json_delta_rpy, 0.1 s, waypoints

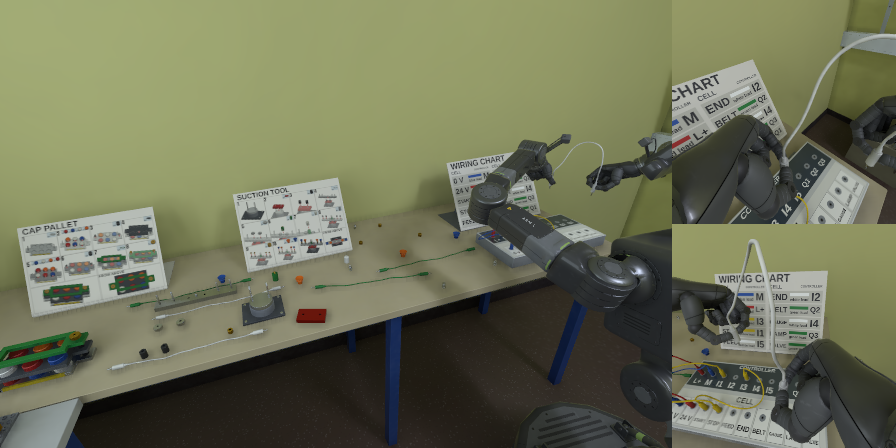R 510 -202 1008, 3 64 -77, 100 -5 -1, 2, tips 18 34 106, 18 56 108, 7 45 63, -10 43 56, -22 42 51. L 584 -98 1022, -21 -53 -82, -91 42 -3, 2, tips 17 -33 107, 19 -56 108, 7 -45 63, -10 -43 56, -22 -42 51. Base. Camera -384 889 1496, 88 -15 -46, -20 -98 -6

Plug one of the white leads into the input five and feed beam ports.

{"right": {"position": {"x": 6.0, "y": -23.1, "z": -3.3}, "rotation": {"roll": -0.1, "pitch": 0.1, "yaw": 2.5}, "grip": 0.00, "thumb": {"thumb_x": 0.7, "thumb_y": 4.2, "thumb_z": -2.4}, "index": {"index_x": 1.1, "index_y": -6.2, "index_z": -3.4}, "middle": {"middle_x": 0.0, "middle_y": 0.0, "middle_z": -0.1}, "ring": {"ring_x": -0.1, "ring_y": 0.2, "ring_z": -0.2}, "little": {"little_x": 0.5, "little_y": -0.6, "little_z": 0.1}}, "left": {"position": {"x": 14.0, "y": -17.0, "z": -18.5}, "rotation": {"roll": 0.5, "pitch": -0.3, "yaw": -2.8}, "grip": 0.00, "thumb": {"thumb_x": -0.3, "thumb_y": -3.4, "thumb_z": -1.4}, "index": {"index_x": 1.0, "index_y": 6.6, "index_z": -3.9}, "middle": {"middle_x": 0.0, "middle_y": 0.8, "middle_z": 0.5}, "ring": {"ring_x": -0.1, "ring_y": -0.7, "ring_z": -0.5}, "little": {"little_x": 0.4, "little_y": 0.0, "little_z": -0.1}}, "base": {"forward": 0.0, "left": 0.1, "turn_left": 0.0}}
